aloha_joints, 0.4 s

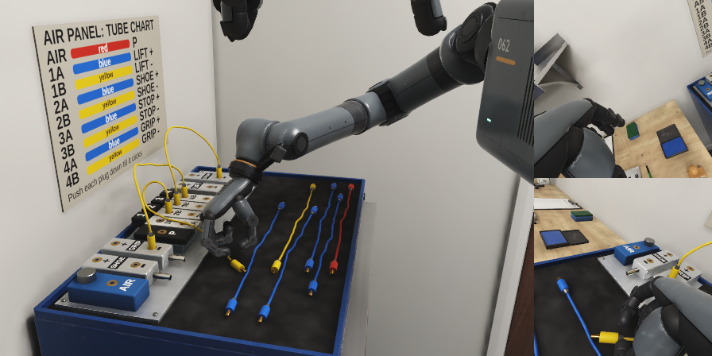R joints 25 55 -43 113 59 -51 35, 528 -110 23, -24 34 -91, 92 39 -9, 5, tips 17 31 108, 25 62 109, 6 43 75, -13 40 67. L joints 71 128 -44 114 -63 73 -164, 421 331 441, 0 0 -100, -100 0 0, 96, tips 17 13 122, 29 -106 123, 6 -107 125, -18 -107 121. Torso joints 796. Base. Camera 460 652 453, 1 -94 -35, -100 -1 0
[1.242, 2.234, -0.773, 1.986, -1.106, 1.270, -2.870, 1.00, 0.017, 0.013, 0.122, 0.029, -0.106, 0.123, 0.006, -0.107, 0.125, -0.018, -0.107, 0.121, 0.431, 0.955, -0.752, 1.975, 1.034, -0.891, 0.613, 0.06, 0.017, 0.031, 0.108, 0.025, 0.062, 0.109, 0.006, 0.043, 0.075, -0.013, 0.040, 0.067, 0.796, 0.000, 0.000, 0.000]

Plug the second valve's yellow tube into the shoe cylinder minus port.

[1.242, 2.234, -0.773, 1.986, -1.106, 1.270, -2.869, 1.00, 0.017, 0.013, 0.122, 0.029, -0.106, 0.123, 0.006, -0.107, 0.125, -0.018, -0.107, 0.121, 0.453, 0.927, -0.785, 1.935, 1.074, -0.878, 0.517, 0.06, 0.017, 0.031, 0.108, 0.025, 0.062, 0.110, 0.006, 0.043, 0.075, -0.013, 0.041, 0.067, 0.796, 0.000, 0.000, 0.000]
